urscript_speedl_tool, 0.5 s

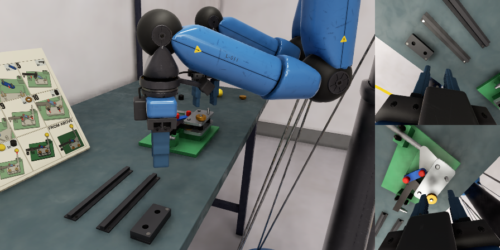R 58 257 833, 0 100 -1, 92 0 39, 45. L -45 264 499, 0 100 0, -17 0 99, 32. Base. Camera 379, 1 37 93, 100 -3 0

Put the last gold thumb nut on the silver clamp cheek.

speedl(in_tool([0.100, 0.114, 0.004, 0.00, -0.01, -0.44]), a=5) # right
rq_move(132) # right
speedl(in_tool([0.000, 0.000, 0.000, 0.00, 0.00, 0.00]), a=5) # left
rq_move(168) # left
set_base([0.000, 0.000, 0.000])
